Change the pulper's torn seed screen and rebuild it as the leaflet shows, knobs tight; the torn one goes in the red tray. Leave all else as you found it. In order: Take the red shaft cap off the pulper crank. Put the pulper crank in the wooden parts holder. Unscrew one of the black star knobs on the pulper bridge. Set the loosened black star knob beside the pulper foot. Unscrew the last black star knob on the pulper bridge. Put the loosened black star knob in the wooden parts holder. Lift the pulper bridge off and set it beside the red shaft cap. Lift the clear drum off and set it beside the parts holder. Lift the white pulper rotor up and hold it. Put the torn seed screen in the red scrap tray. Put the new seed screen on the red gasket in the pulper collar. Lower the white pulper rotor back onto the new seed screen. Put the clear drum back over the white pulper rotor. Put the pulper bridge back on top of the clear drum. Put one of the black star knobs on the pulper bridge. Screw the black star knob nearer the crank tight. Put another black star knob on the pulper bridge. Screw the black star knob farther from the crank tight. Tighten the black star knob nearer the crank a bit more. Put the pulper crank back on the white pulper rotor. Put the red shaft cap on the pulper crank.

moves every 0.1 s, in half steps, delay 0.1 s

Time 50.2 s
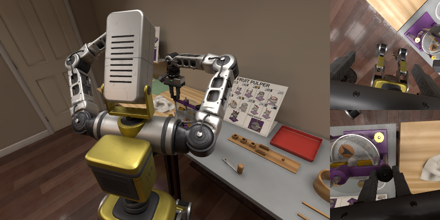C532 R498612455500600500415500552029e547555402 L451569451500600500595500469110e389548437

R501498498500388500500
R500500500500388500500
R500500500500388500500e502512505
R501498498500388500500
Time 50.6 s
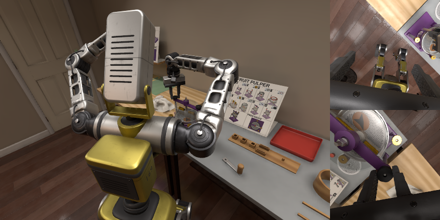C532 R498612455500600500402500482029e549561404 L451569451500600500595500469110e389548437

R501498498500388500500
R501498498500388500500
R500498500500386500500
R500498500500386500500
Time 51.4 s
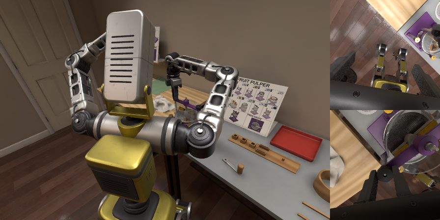C532 R498612455500600500528500404029e550568406 L451569451500600500595500469110e389548437

R500498500500388500500
R500498500500388500500
R500498500500388500500
R500498500500388500500
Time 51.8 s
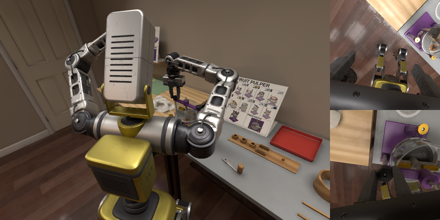C532 R498612455500600500594500466029e550570407 L451569451500600500595500469110e389548437

R500498500500388500500
R500498500500386500500
R500498500500394500500e500502500
R500498500500434500500
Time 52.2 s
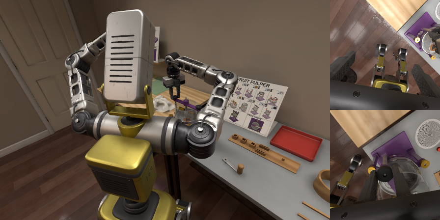C532 R498612455500600500593500538029e550573408 L451569451500600500595500469110e389548437

R500498500500476500500
hold
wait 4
R501496498
hold
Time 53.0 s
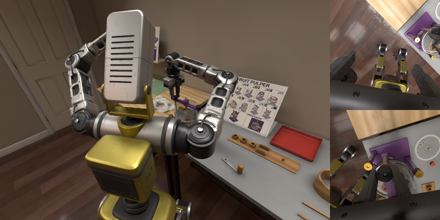C532 R498612455500600500577500563029e550573408 L451569451500600500595500469110e389548437

hold
hold
R500496500500500500515
R500496500500500500508
hold
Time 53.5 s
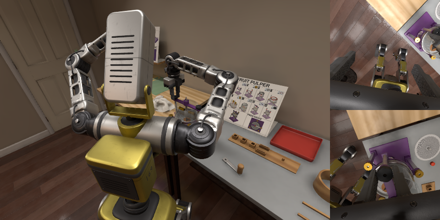C532 R498612455500600500578500563041e550573408 L451569451500600500595500469110e389548437

hold
R500502500500526500500
R500502500500570500500
R500500500500600500500
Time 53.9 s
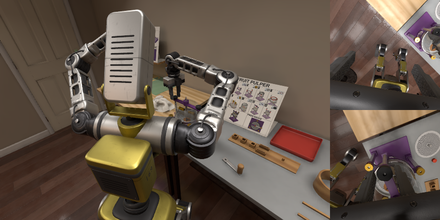C532 R498611455500600500582500557037e550573408 L451569451500600500595500469110e389548437

R500500500500610500500
R498502499499612502500
R500500500499612502500
R500500500500612500500
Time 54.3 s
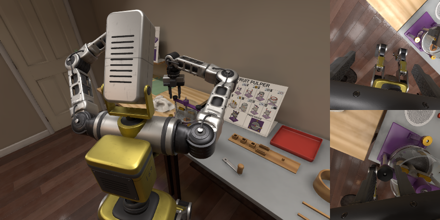C532 R498612455500600500596500473037e550571407 L451569451500600500595500469110e389548437

R500500500500612500500e498480495
R500500500500612500500
R500498500500612500500
R500500500500612500500
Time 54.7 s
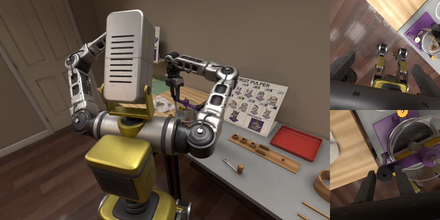C532 R498612455500600500544500410037e550568406 L451569451500600500595500469110e389548437

R500500500500612500500
R500500500500612500500
R500500500500612500500
R500500500500614500500e497478492
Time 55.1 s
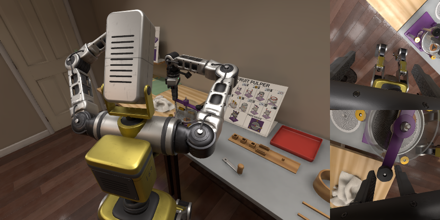C532 R498612455500600500463500407037e550565405 L451569451500600500595500469110e389548437

R500500500500612500500
R500500500500612500500
R500500500500612500500
R500500500500612500500
